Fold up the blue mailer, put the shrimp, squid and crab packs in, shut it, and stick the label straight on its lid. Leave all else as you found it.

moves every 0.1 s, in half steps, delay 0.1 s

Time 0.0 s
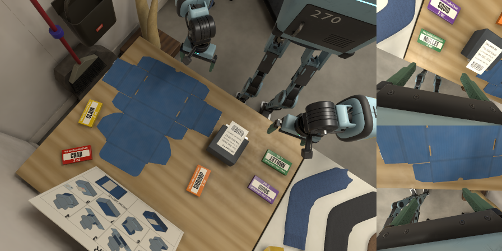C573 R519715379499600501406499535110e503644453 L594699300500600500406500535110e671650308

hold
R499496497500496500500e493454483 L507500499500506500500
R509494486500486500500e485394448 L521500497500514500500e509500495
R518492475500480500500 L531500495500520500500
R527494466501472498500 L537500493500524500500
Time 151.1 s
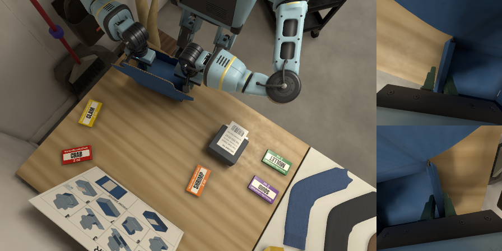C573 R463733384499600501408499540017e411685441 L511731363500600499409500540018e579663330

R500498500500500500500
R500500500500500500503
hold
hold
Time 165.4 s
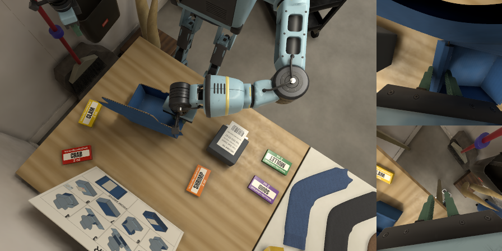C573 R405698402500600501458499591026e390651477 L502722322500600499408500540030e578654328

hold
hold
L498500501
hold
hold
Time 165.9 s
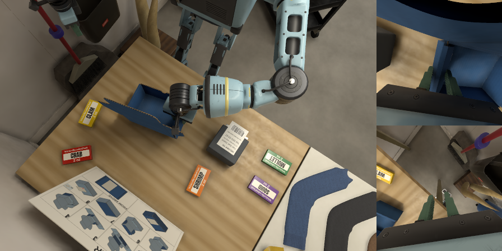C573 R405698402500600501458499591026e390651477 L502723322500600500408500540030e578654328

hold
hold
L500498500
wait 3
L496508502
L495516503
L491524505
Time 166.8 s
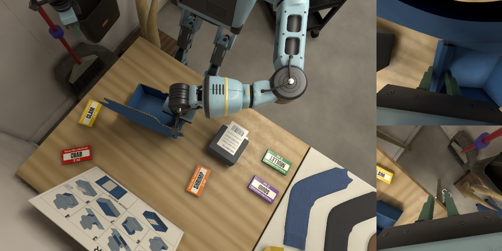C573 R405698402500600501458499591026e390651477 L501724323500600500408500540030e577655328

L489526504
L489526504
L491522505e488506502
L493518504
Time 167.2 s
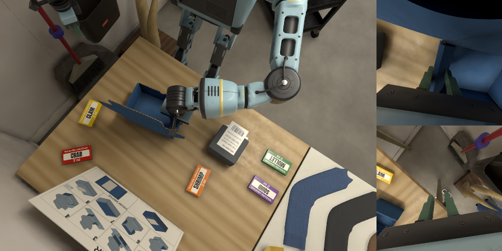C573 R405698402500600501458499591026e390651477 L499729323500600500408500540030e575657329

L494512501498500501500
L496512497489500504500
L496510493480500509500
L498510492476500511500
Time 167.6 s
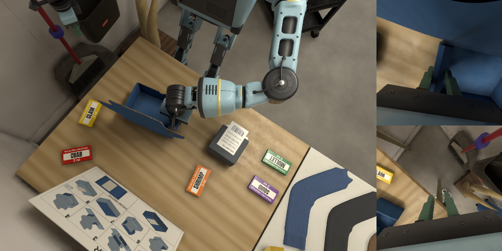C573 R405698402500600501458499591026e390651477 L498732323497600492408500540030e575658329

L495508491474500512500
L495508491474500510500
L498508492474500510500
L498508492474500512500e507504501
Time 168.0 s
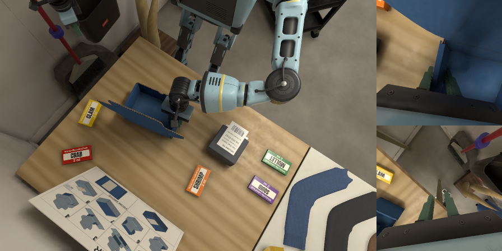C573 R405698402500600501458499591026e390651477 L497733322490596475408501540030e577659329

L496508493474500512500
L495506491474500512500
L496506493476500511500
L498502496485500506500
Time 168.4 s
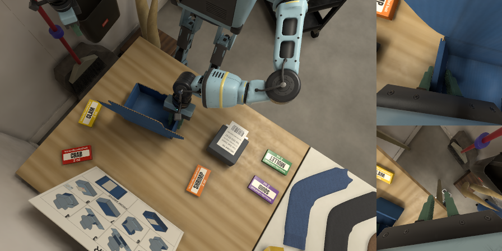C573 R405698402500600501458499591026e390651477 L496735320481589458408500540030e578661330

hold
L500500500
hold
L500500500500500500490
L500500500500500500490
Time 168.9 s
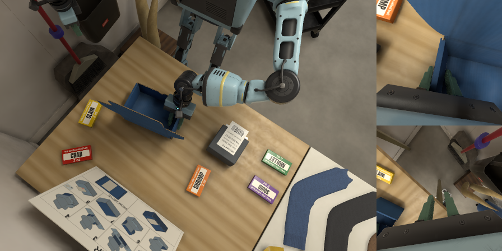C573 R405698402500600501458499591026e390651477 L496735320480586454408500540029e579662330

L500500500500500500490
L500500500500500500490
L500500500499500498491
L500502500499500498494
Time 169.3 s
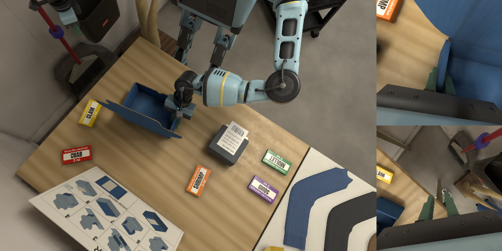C573 R405698402500600501458499591026e390651477 L496735320480586454408500540009e579662330

L500502500500500500495
L500500500500500500495
hold
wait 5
L500502500500500500507
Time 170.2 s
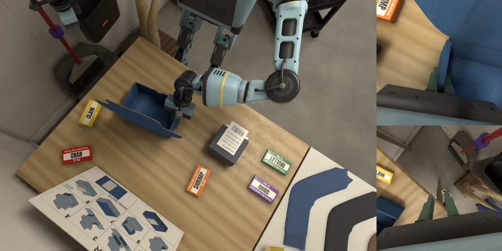C573 R405698402500600501458499591026e390651477 L496735320480586454408500540008e579662330

L499504498
L499508498
L500512500
L500516500
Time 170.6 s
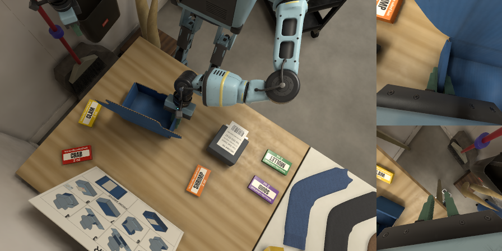C573 R405698402500600501458499591026e390651477 L496735320480586454408500540009e579663330

L500520500
L500522500
L500524500
L500528500
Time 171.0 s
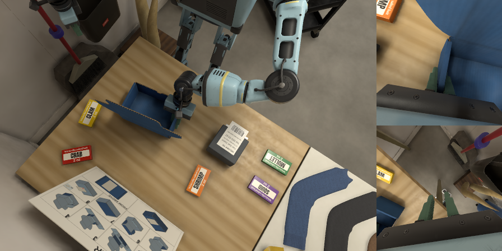C573 R405698403500600501458499591026e390651477 L496736320480587454408500540009e578663330

L502530499
L500530500
L500530500
hold
